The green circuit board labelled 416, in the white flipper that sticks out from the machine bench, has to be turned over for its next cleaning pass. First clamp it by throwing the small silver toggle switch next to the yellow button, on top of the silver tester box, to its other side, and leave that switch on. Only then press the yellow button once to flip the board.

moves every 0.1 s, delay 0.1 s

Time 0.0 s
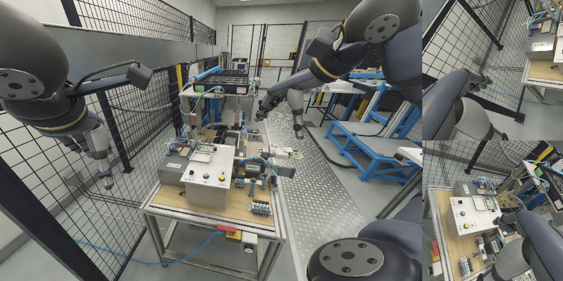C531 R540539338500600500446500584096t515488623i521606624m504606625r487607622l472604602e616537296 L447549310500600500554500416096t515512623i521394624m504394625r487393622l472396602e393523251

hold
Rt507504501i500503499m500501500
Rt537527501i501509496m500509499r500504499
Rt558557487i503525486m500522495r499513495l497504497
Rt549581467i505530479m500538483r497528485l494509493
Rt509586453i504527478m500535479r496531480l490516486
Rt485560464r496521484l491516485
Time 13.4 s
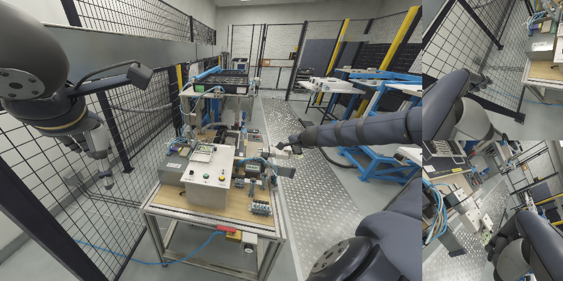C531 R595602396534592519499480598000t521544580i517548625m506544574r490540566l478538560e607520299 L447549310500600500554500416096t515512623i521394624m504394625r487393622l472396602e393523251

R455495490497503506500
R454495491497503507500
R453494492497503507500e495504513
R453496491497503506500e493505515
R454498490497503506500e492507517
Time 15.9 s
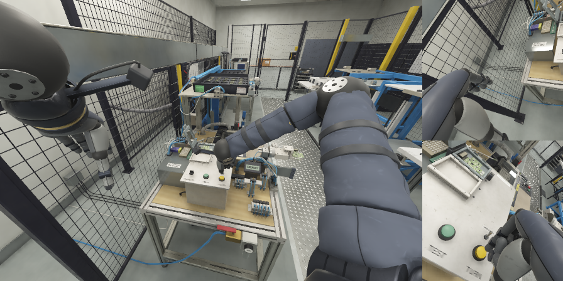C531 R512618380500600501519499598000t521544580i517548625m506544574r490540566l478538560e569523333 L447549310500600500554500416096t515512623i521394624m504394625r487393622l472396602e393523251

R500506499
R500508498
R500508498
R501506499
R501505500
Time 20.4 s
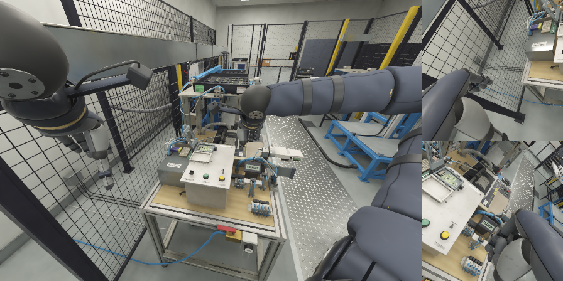C531 R526573362500600501519499598000t521544582i517550625m506544575r490540567l478538560e596513308 L447549310500600500554500416096t515512623i521394624m504394625r487393622l472396602e393523251

Rt495455541i503547500m498539547r498529550l499510539
Rt496449526m498559537r498557548l493543546
Rt498462506i504522495m499550516r499557526l493563527
Rt499482497m500524502r499539504l497548505
Rm500508499r500517498l500525494
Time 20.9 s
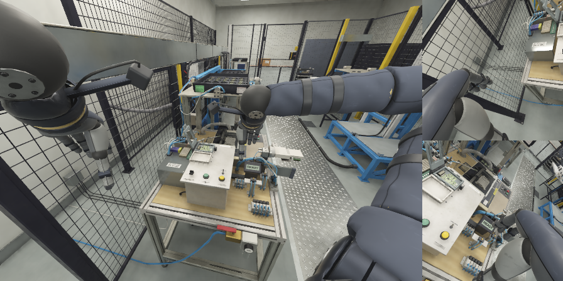C531 R526573362500600501519499598094t516493624i520601626m504602626r488595623l472587609e596513308 L447549310500600500554500416096t515512623i521394624m504394625r487393622l472396602e393523251

Rm500503500r500508499l500511495
hold
hold
hold
hold
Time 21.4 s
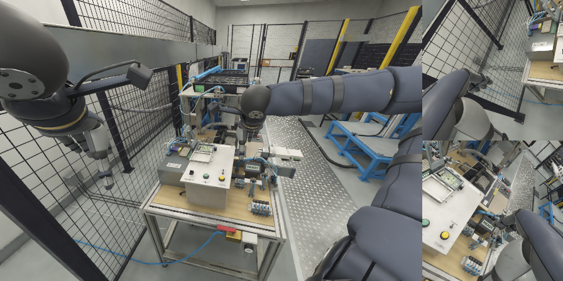C531 R526573362500600501519499598096t515488623i521601626m504606626r488607622l472604602e596513308 L447549310500600500554500416096t515512623i521394624m504394625r487393622l472396602e393523251

hold
hold
hold
hold
hold
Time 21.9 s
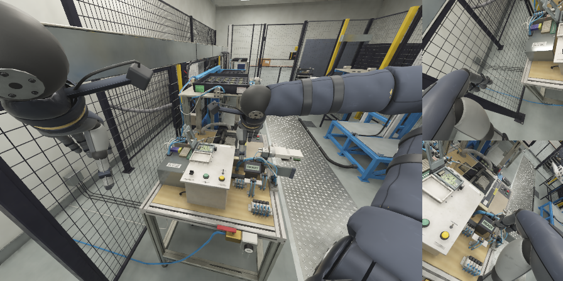C531 R526573362500600501519499598096t515488623i521601626m504606626r488607622l472604602e596513308 L447549310500600500554500416096t515512623i521394624m504394625r487393622l472396602e393523251

done
